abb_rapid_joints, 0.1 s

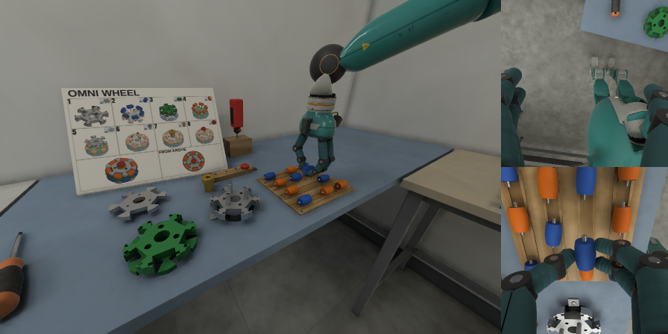R joints 69 94 -81 108 -89 64 38, 388 -439 73, 3 -1 -100, -99 13 -3, 18, tips 0 -18 145, 12 18 146, -12 18 146. L joints 127 78 -76 102 -54 109 -32, 363 234 453, 0 0 -100, 0 -100 0, 126, tips 0 75 145, 12 -74 147, -12 -74 147. Torso joints 482. Base. Head -40 26. Camera 178 -59 269, 69 -58 -43, -64 -77 0
T_ROB_R: MoveAbsJ [68.9,94.2,-80.8,108.1,-88.6,63.5,37.5], vmax, fine, tool0;
T_ROB_R: g_MoveTo 18.4;
T_ROB_R: Set_thumb [0.0,-17.7,145.3];
T_ROB_R: Set_index [11.5,18.0,146.4];
T_ROB_R: Set_middle [-11.5,17.7,146.4];
T_ROB_L: MoveAbsJ [126.6,77.8,-76.4,101.7,-54.1,109.2,-32.1], vmax, fine, tool0;
T_ROB_L: g_MoveTo 126.1;
T_ROB_L: Set_thumb [0.0,75.1,145.4];
T_ROB_L: Set_index [11.5,-74.1,146.5];
T_ROB_L: Set_middle [-11.5,-74.1,146.5];
Set_torso [481.7];
Set_base [0.0,0.0,0.0];
Set_head [-40.0,25.7];

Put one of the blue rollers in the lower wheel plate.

T_ROB_R: MoveAbsJ [71.0,94.1,-78.9,117.3,-95.7,64.6,43.2], vmax, fine, tool0;
T_ROB_R: g_MoveTo 2.7;
T_ROB_R: Set_thumb [0.0,-8.0,141.8];
T_ROB_R: Set_index [11.5,9.7,143.9];
T_ROB_R: Set_middle [-11.5,9.3,143.9];
T_ROB_L: MoveAbsJ [126.4,78.6,-76.2,101.9,-54.2,109.7,-32.6], vmax, fine, tool0;
Set_base [0.0,-0.1,0.0];
